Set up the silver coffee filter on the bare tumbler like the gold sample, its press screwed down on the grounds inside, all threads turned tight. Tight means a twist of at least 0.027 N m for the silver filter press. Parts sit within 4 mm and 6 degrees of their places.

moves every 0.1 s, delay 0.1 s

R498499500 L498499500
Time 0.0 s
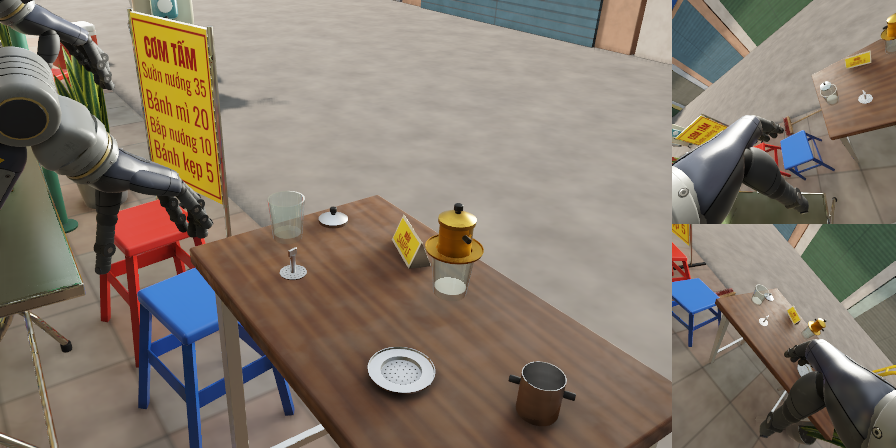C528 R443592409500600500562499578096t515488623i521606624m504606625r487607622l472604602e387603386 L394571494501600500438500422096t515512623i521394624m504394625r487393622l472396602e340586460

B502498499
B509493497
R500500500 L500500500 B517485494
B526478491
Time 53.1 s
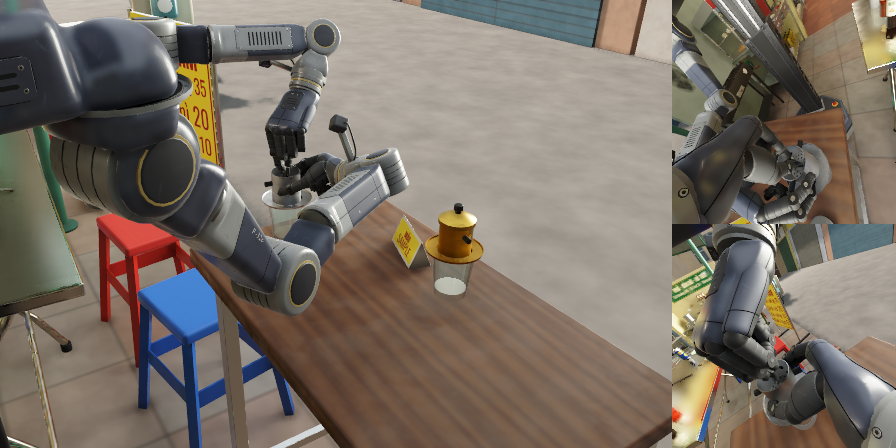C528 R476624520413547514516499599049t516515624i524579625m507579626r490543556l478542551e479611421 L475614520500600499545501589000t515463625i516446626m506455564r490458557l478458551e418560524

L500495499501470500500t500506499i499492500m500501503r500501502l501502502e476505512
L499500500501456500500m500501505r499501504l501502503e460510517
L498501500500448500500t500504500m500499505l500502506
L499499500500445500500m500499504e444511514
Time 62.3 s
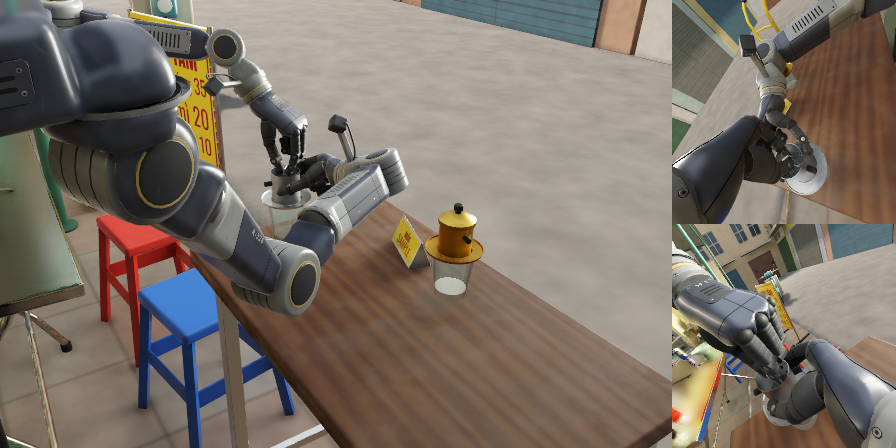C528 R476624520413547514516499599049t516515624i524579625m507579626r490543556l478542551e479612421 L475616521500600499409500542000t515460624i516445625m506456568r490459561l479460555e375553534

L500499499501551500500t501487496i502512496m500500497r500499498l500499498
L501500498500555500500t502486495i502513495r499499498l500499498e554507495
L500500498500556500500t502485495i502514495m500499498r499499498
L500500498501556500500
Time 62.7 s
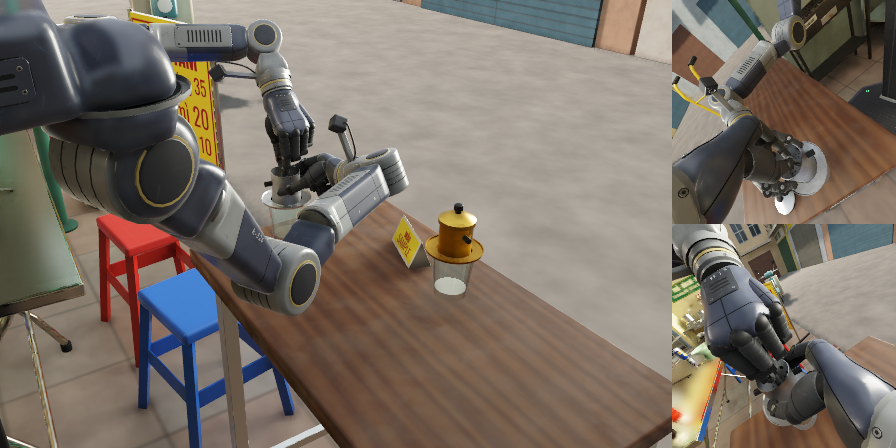C528 R476624520413548514516499599049t516515624i524579625m507579626r490543556l478542551e479611421 L475616521500600499463501593000t515460625i517446625m506456565r490458558l478459552e390561533

L501500498501556500500i502513495m500499498r500499498l500499499e562492480
L501499498501547501500
L500499498501533501500
L500500498501519501500
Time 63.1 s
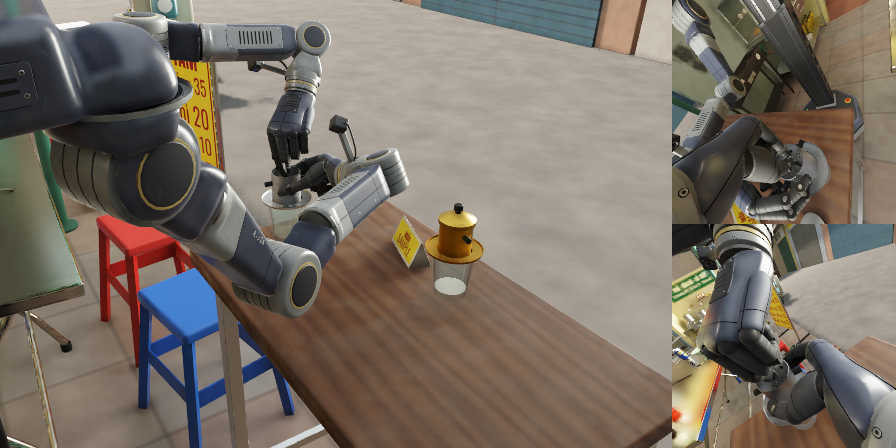C528 R476624520413547514516499599049t516515624i524579625m507579626r490543556l478542551e479612421 L475616520500600499534501594000t516460625i517447625m506455563r490457556l478458551e413559526

hold
Le503508496
L499499499t501489496i501507497
L499498499t500498499i500502499
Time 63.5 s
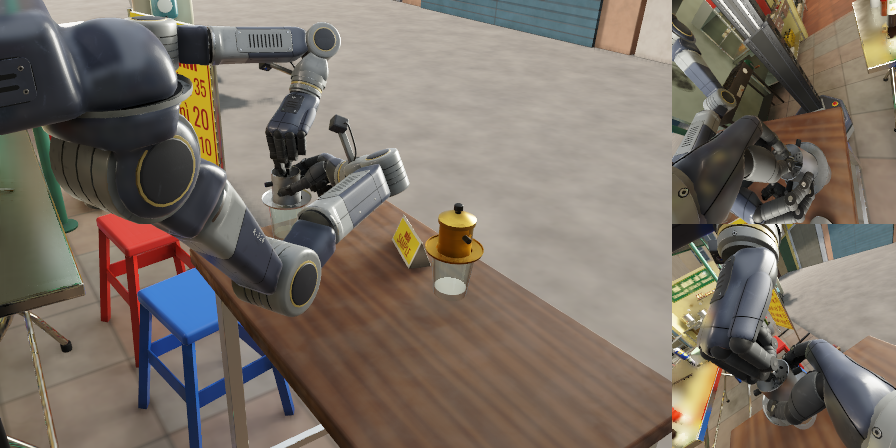C528 R476624520413548514516499599049t516515624i524578625m507579625r490543556l478542551e479611421 L475616520500600498545502589000t516460625i517447625m506455563r490457556l478458551e418560524

L500496499t500501500i500499500
L500490499t500502500i500498500
L500487499501495500500t500503500i500496500
L500492499501479500500t500505500i499494500m500500501r500500501l500500501
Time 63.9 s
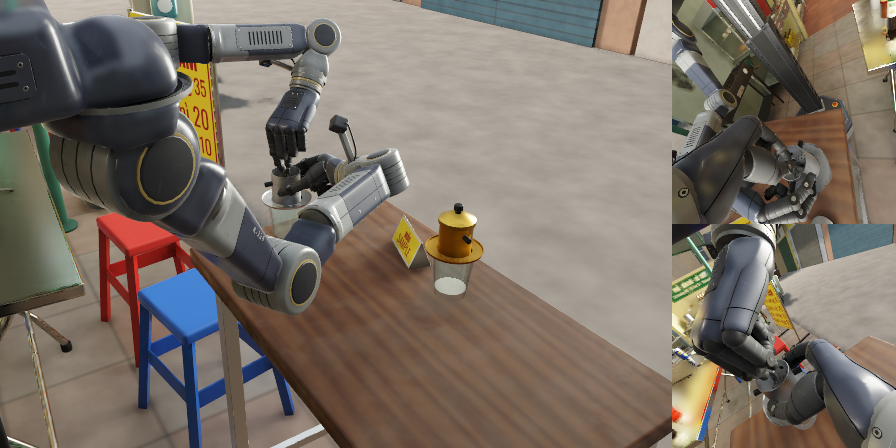C528 R476624520413547514516499599049t516515624i524579625m507579625r490543556l478542551e479611421 L475613520499600499544501590000t516463625i517445625m506455563r490457556l478458551e418560524

L499498500501463500500t500507499i499493500m500502504r500501502l501502503e468505516
L498500501501452500500t500505499m500503505r500502506l501503504
L499500501500446500500m500500505r500501504l500501504
L500500499500444499500t499500500m500500503l500501502
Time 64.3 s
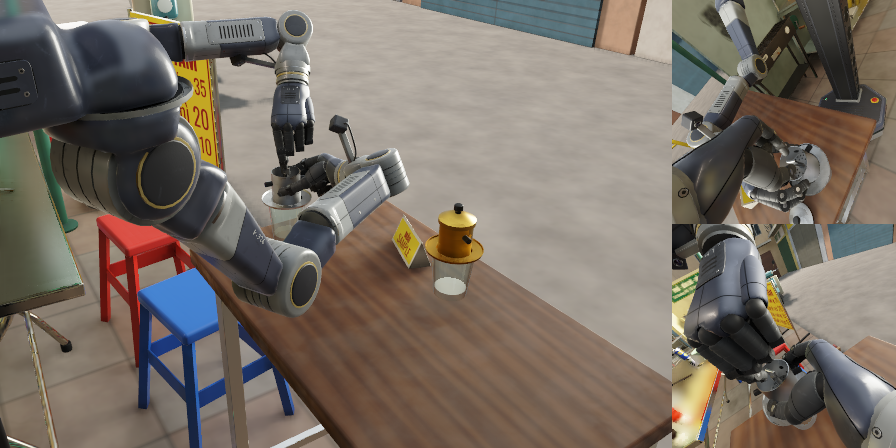C528 R476624520413547514516499599049t516515624i524579625m507579625r490543556l478542551e479612421 L475612520499600500488500599006t516469624i516438625m507457567r490459560l479460554e405562529

L499500499500444499500m500500502r500500502l500500502
L499499499500445499500m500500502e448503503
L500499499500447499500m500500502r500500502l500500502
L500499499500453499500m500500502r500500502e470485501
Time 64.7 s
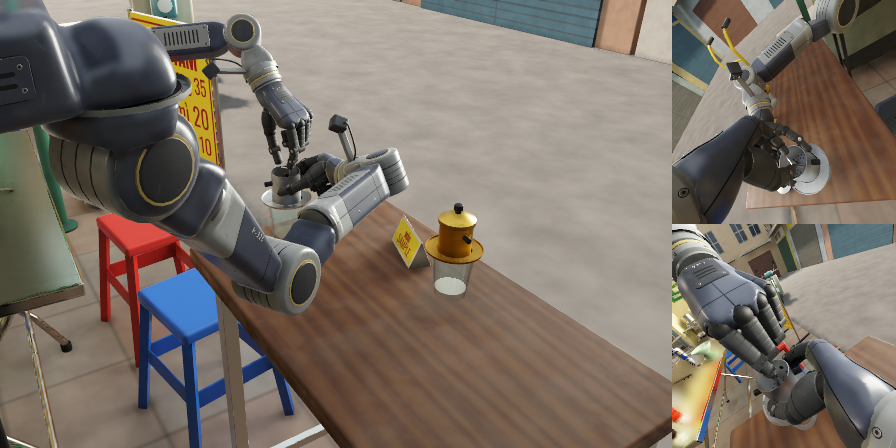C528 R476624520413548514516499599049t516515624i524579625m507579625r490543556l478542551e479611421 L475612521499600500419500558007t515469624i516437625m507457570r490459563l478460557e381566533

L500500498500459499500m500500502r500500502l500500502
L500500498500462499500m500500502r500500502
L500500498500462500500m500500502l501500501e499498500
L500500498500462500500r500501501e508520498
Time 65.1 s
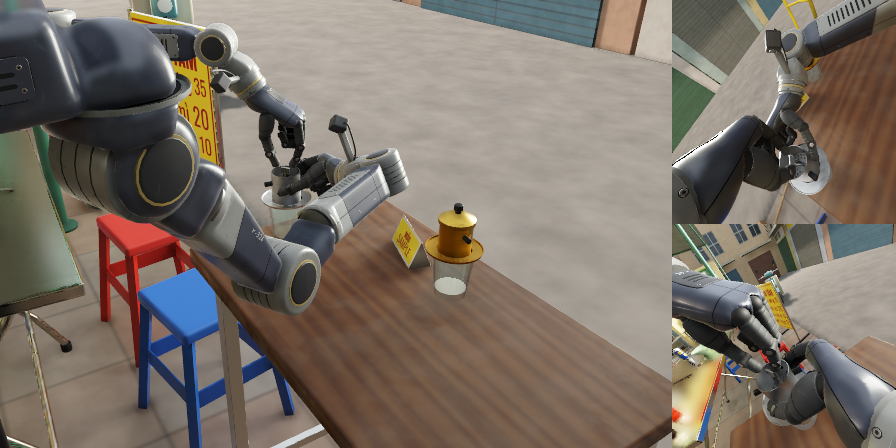C528 R476624520413547514516499599049t516515624i524579625m507579625r490543556l478542551e479611421 L475612521500600500400500500007t515469624i516437625m507457573r490459565l478460559e372559533

L501499498500459500500r500501501e518537496
L501499499500453500500e529533496
L501499499501450500500
L500499499501452501500e545502498
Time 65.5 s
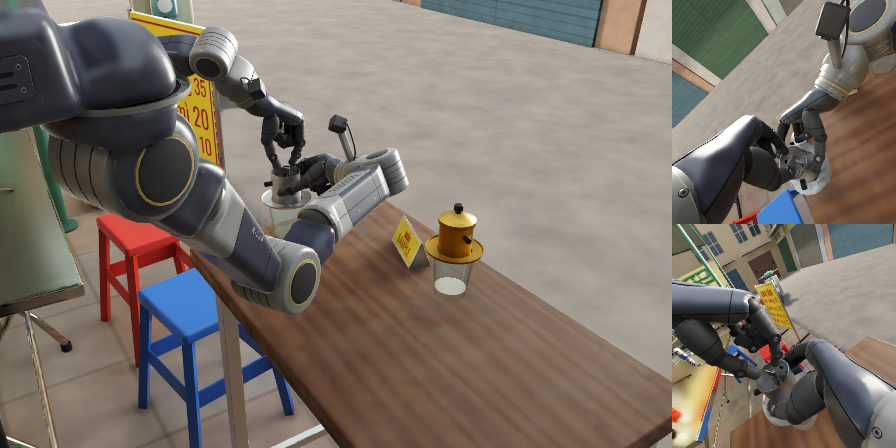C528 R476624520413548514516499599049t516515624i524579625m507579625r490543556l478542551e479611421 L475612521501600499420500440007t515469624i516437625m507457574r490460566l479460559e378570532

L500499499500461501500e541495497
L500499499501478501500
hold
hold
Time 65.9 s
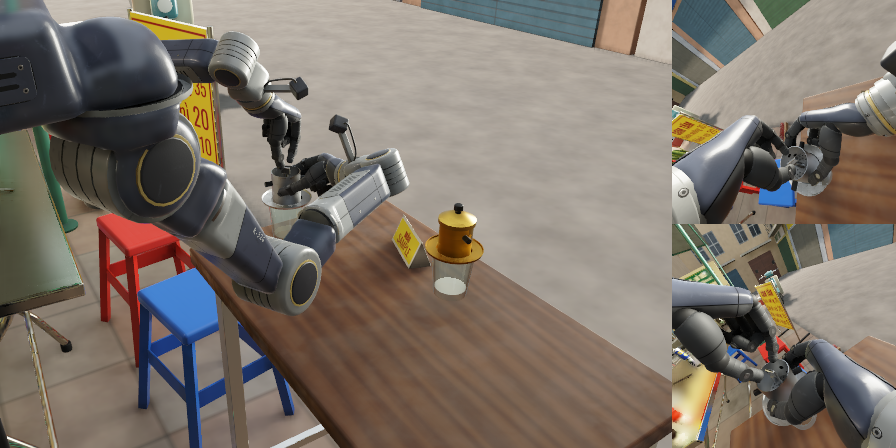C528 R476624520413547514516499599049t516515624i524579625m507579625r490543556l478542551e479611421 L475612521501600500455501411007t515469624i516437625m507457574r490460566l479460559e392570531

L499500499500500500500
L499500499
hold
L500502499t500499500i499499500
L500507499t500494499i500504499r500500499
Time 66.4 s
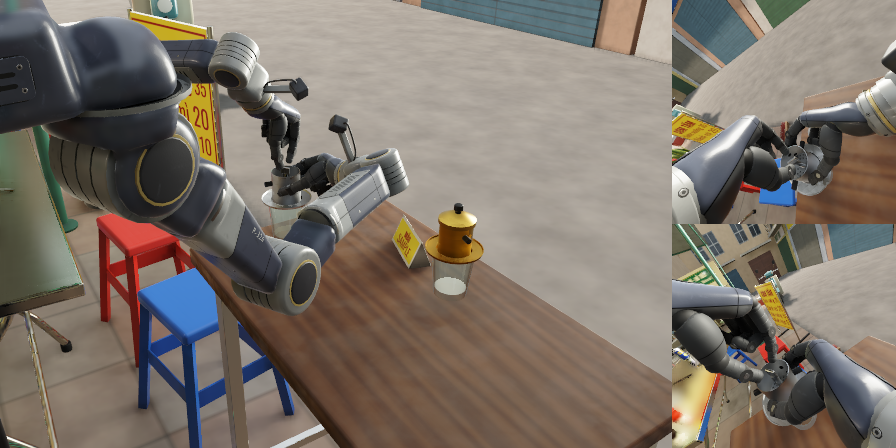C528 R476624520413548514516499599049t516515624i524579625m507579625r490543556l478542551e479611421 L474612521501600500455501411007t515469624i516437625m507457574r490460566l479460559e393570531

L500510499t500495500i500504500r500499500
L500508499t500496500r500500501
L500504499500501500500t500497501i500502501r500500501
L500501499500504500500t500496500i500503500
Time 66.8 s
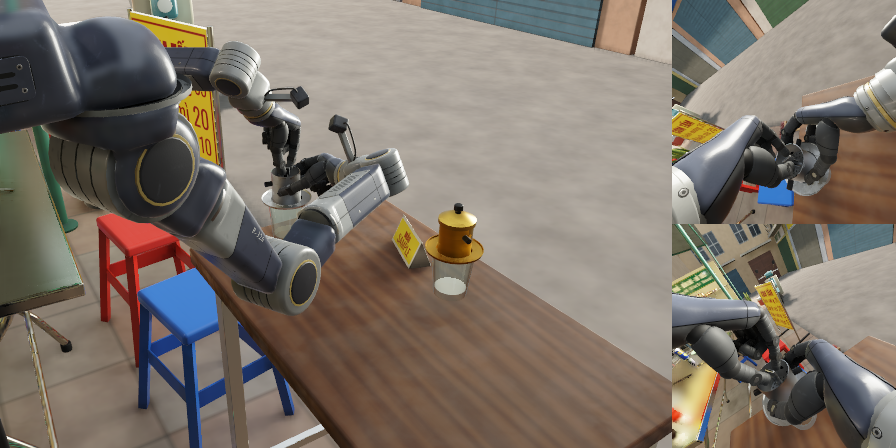C528 R476624520413548514516499599049t516515624i524579625m507579625r490543556l478542551e479611421 L475616521501600500455501411000t515464624i516441625m507457574r490460566l479460559e392572531

L499499499500513500500t500496500i500504500e487496503
L499499499499532500500t500494500i501505500
L499499499500546500500t500497500i500505500e456495504
L499500499500550500500t501496498i501504498r500500499e462484503
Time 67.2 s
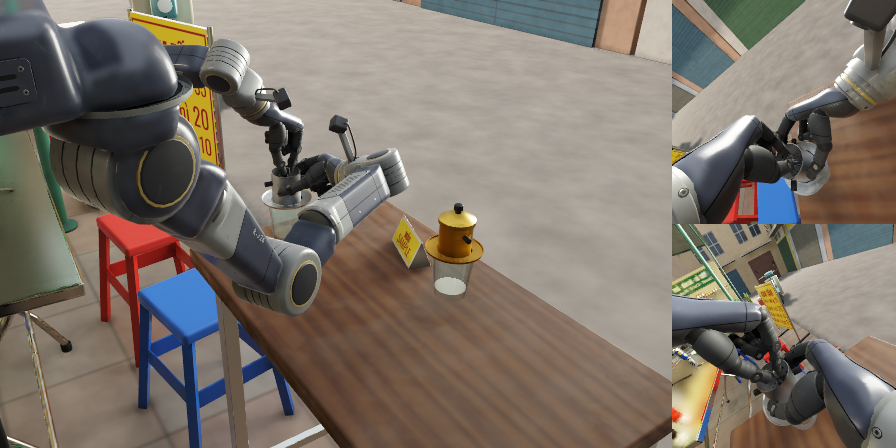C528 R476624520413547514516499599049t516515624i524579625m507579625r490543556l478542551e479611421 L475616521500600499428500430000t515461625i516443626m507457574r490460567l479460559e385571532

L499501498500548500500t501490496i502509496m500499498r500500497l500500498e473466504
L499500499499543500500t502485494i503513494m500500497e482458504
L500499500499538499500t502486495i502513495m500500497r500500497l501500497e493478501
L500499500500536499500i502513495m500500497r500500497
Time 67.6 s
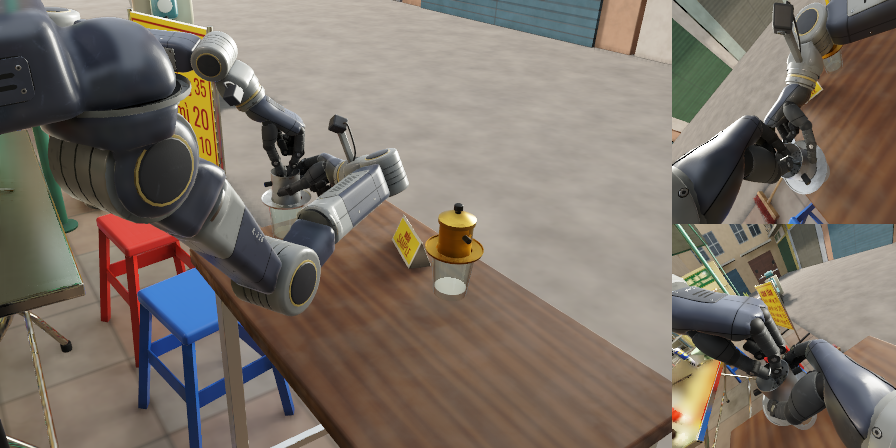C528 R476624520413547514516499599049t516515624i524579625m507579625r490543556l478542551e479611421 L475616521499600500400499491000t515459624i517445625m507457571r490460564l479460557e373558534

L500499499500537499500m500500497r500500497l501499498
L500499499500539499500m500500497r500500497l500500498
L500499498500541500500m500500497r500500497l500500498
L500499498500546500500e536509500
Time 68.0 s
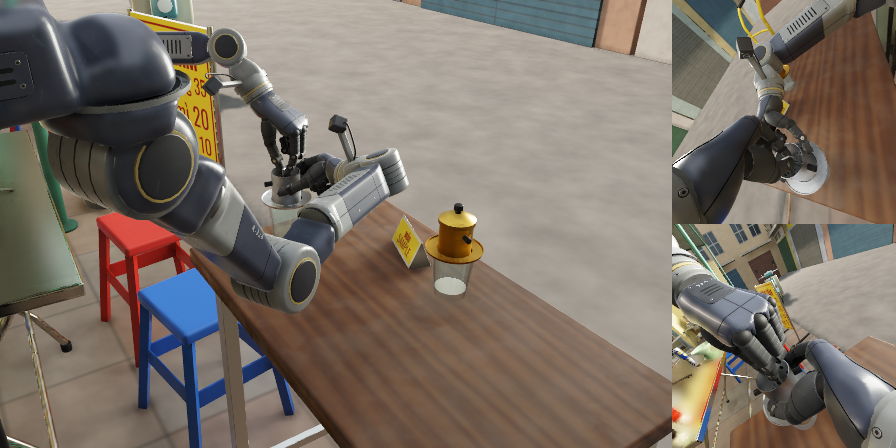C528 R476624520413548514516499599049t516515624i524579625m507579625r490543556l478542551e479610421 L475616521500600500411500546000t515459624i517445625m507457568r490460561l479460555e375564533

L501499499500552500500m500500497r500499497l500499498
L501499499500555500500
Rt501525495i499489499m499490498 L500499498500556500500e559492490
L500499498501556500500t503486495m500499498r499499498l500499498
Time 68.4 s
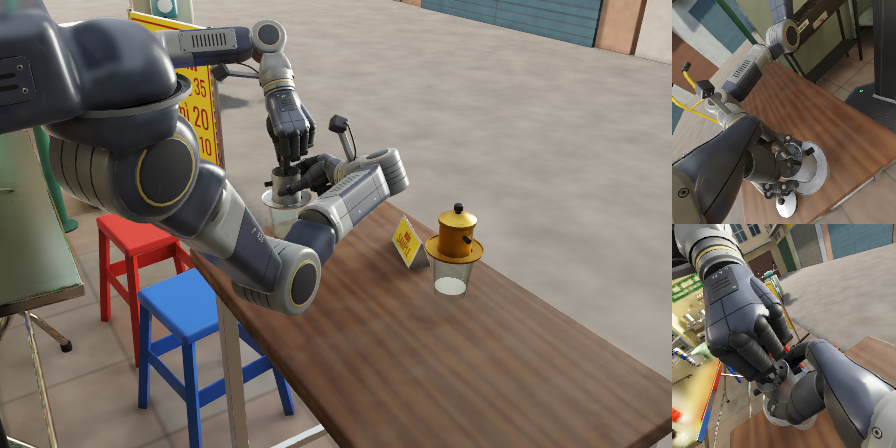C528 R476624520413548514516499599049t516515624i524579625m507579625r490543556l478542551e479611421 L475616521500600500459500591000t515459624i517445625m507456565r490459558l479459553e392567532

L500499498501554500500e560486481
L500499498501543501500
L499499498501529501500t502489496i501509497r500499500
L499498499501515501500t500496499i500503499
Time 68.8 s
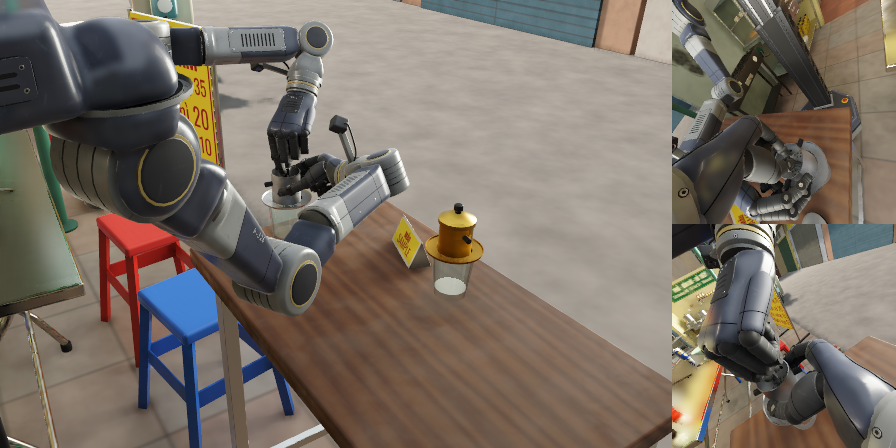C528 R476624520413547514516499599049t516515624i524579625m507579626r490543556l478542551e479611421 L476616520500600499537501593000t515460624i517446625m507455563r490458556l478458551e414562525

L499497499t500501500i500499500r500500501l500500501
L499492499t500502500i500498500r500501500
L499488499501498500500t500502500i500496500
L499491500501484500500t500503499i500495500e489496507
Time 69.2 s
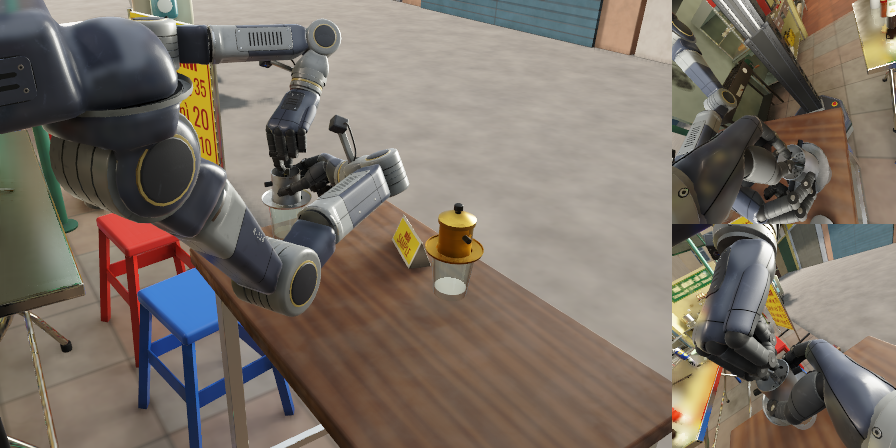C528 R476624520413547514516499599049t516515624i524579625m506579626r490543556l478542551e479611421 L475614520499600499544501590000t515462625i517444625m507455563r490459557l478458552e418560524

L499497500501467500500t500507499i499495500m500502503r500501502l500500501
L499499500500455500500t500506500m500501507r500501506l501503503
L499499500500448500500i498497500m500501509l500501503e449511517
L499500499500444500500l501502506
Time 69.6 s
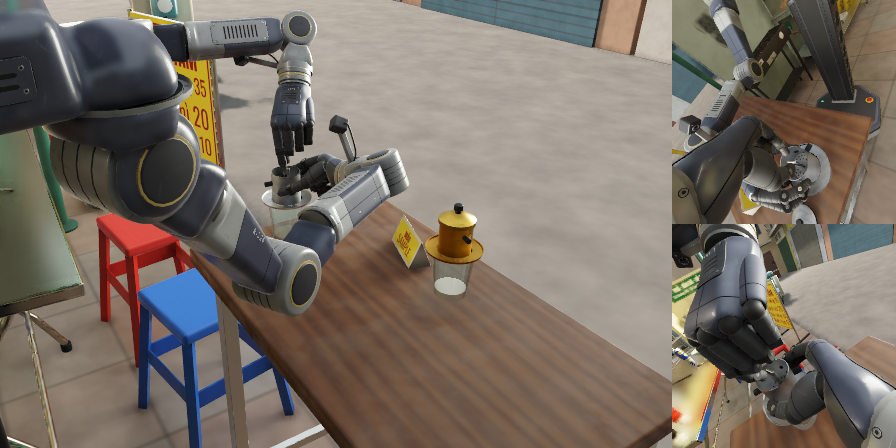C528 R476624520413547514516499599049t516515624i524579626m506579626r490543556l478542551e479611421 L476612520499600500494500600005t515468624i517439625m507457568r490460560l478460554e407562529

L499500499500444499500m499499504r500500502e444506510
L500499499500445499500m499500502r500500502l501501504
L500499499500446499500r500500502e454492502
L500499498500452499500m500500501r500500502e466479501
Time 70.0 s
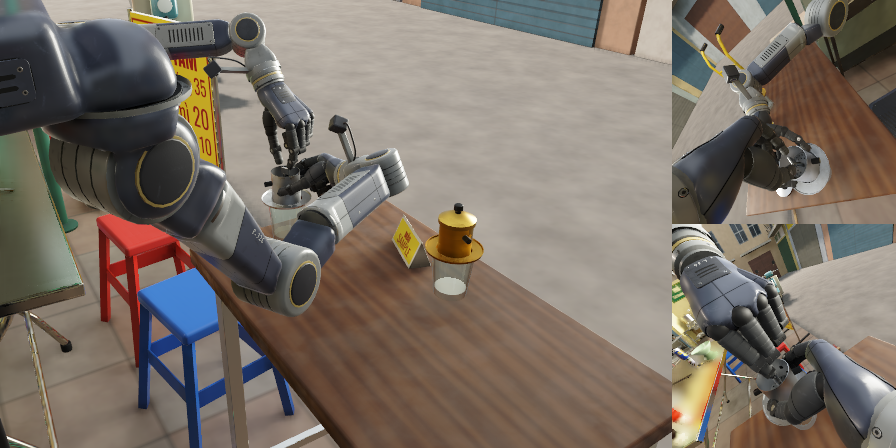C528 R476624520413547514516499599049t516515624i524579626m506579626r490543556l478542551e479611421 L475612521499600500423499563007t515469625i515437625m506457573r490460564l479461559e383564533

L500499499500459499500r500500502e479469501
L500500499501463499500
L500500498500464500500e496482500
L500499498500465500500e501504501
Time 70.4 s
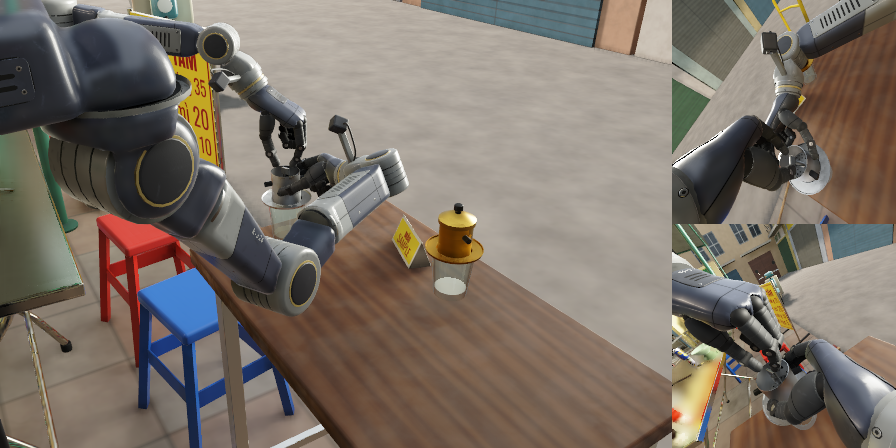C528 R476624520413547514516499599049t516515624i524579626m506579626r490543556l478542551e479611421 L475612521500600500400500507007t515469625i515437625m506457574r490460566l479461559e373552534

Re500499501 L500500498500464500500e507520501
L500500498500459500500e516536500
L500500499500452500500e529535499
L500500500501450500500
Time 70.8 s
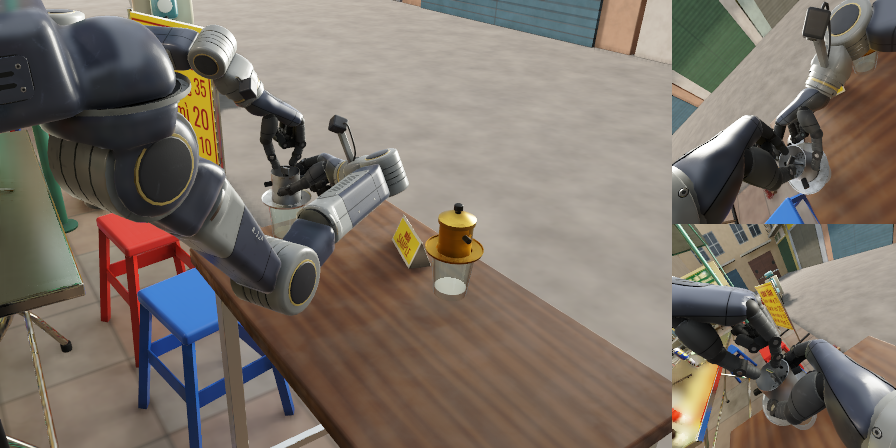C528 R476624520413548514516499599049t516515624i524579626m506579626r490543556l478542551e479611421 L474612520500600499413500451007t515469625i515437625m506457574r490460566l479461559e375559534

L501499499501454500500
L500499498501466501500
L499499499501483501500
L499500499
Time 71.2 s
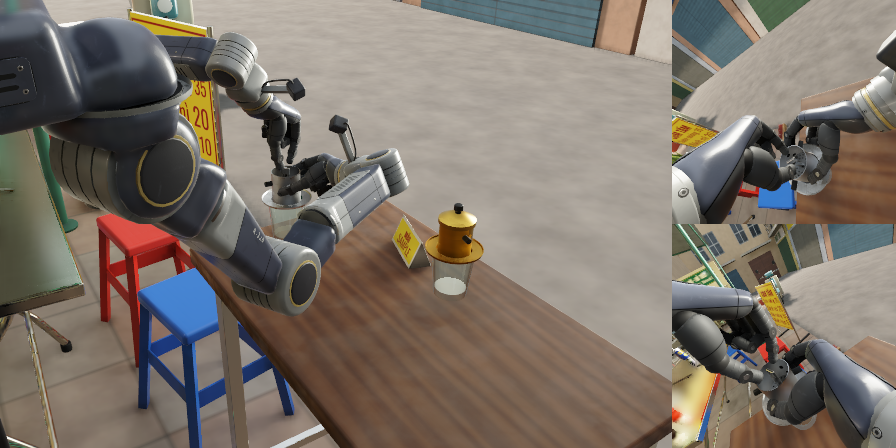C528 R476624520413547514516499599049t516515624i524579626m506579626r490543556l478542551e479611421 L475612520501600500454501411007t515469625i515437625m506457574r490460566l479461559e391565532

hold
hold
hold
L500506499t500498500i500502501
L499511499t500495499i500503500
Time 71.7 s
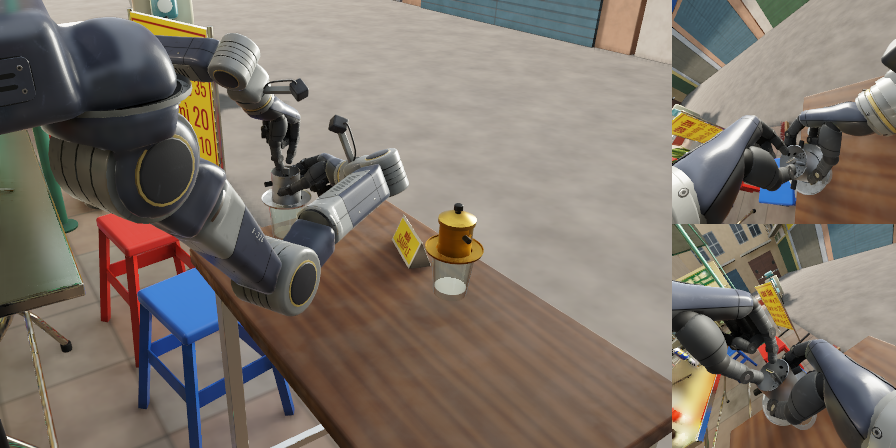C528 R476624520413548514516499599049t516515624i524579626m506579626r490543556l478542551e479611421 L474612520501600500455501410007t515469625i515437625m506457574r490460566l479461559e393565532

L499510500t500496500i500502500e499502500
L499505500500501500500t500495500i501506500
Rt499524495 L500501499500503500500t500496500
L500500498500510500500t500495500i501505500
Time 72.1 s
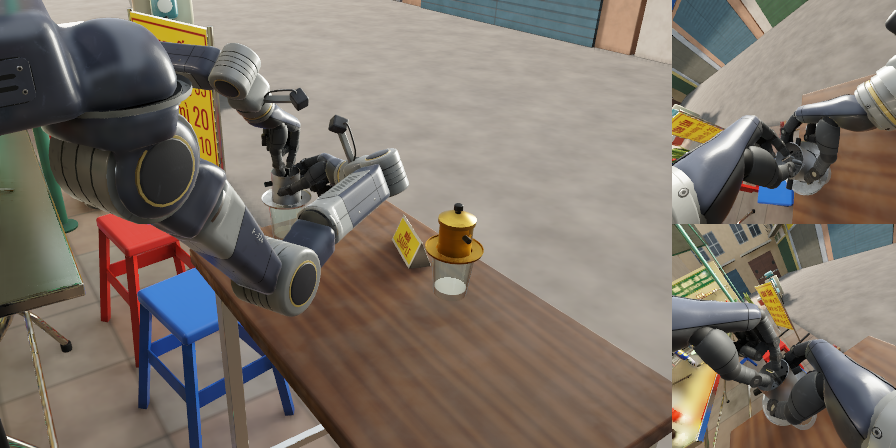C528 R476624520413547514516499599049t516515624i524579626m506579626r490543556l478542551e479611421 L474616521501600500455500411001t515465624i516440626m506457574r490460566l479461559e392566532

L500499499500528500500t500495500i501505500
L499499499499545500500t500496500i500501499e458495503
L499500499500549500500t500498499i500505498e460482503
L499501498500546500500t500493497i501509496m500500499r500499499l500500499e471463503
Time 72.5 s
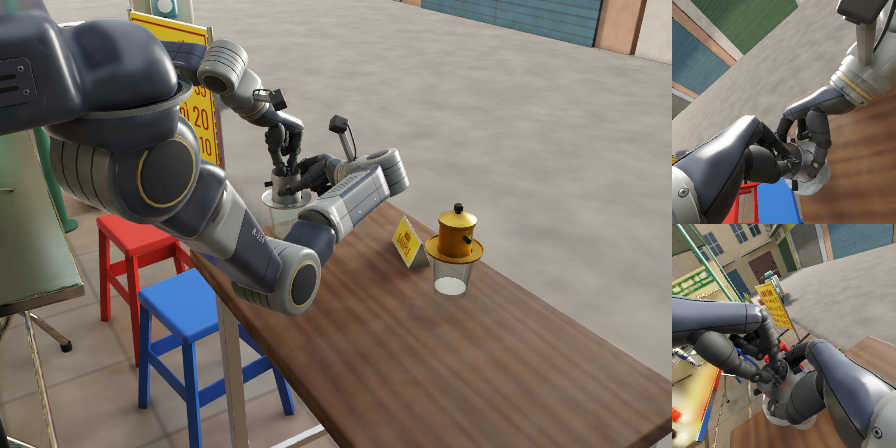C528 R476624520413547514516499599049t516515624i524579626m506579626r490543556l478542551e479611421 L475616521500600500424500435000t515461625i516444627m506457574r490460566l479461559e382565533

Re501499501 L499500499499542500500m500500497r500500497l500500498e483463501
Re501499500 L500500499499537500500t501494498l500500497e491480500
L500499500500535499500m500500497r500500497
L500499500500535499500t502493498i502509498m500500497r500499498l501499498
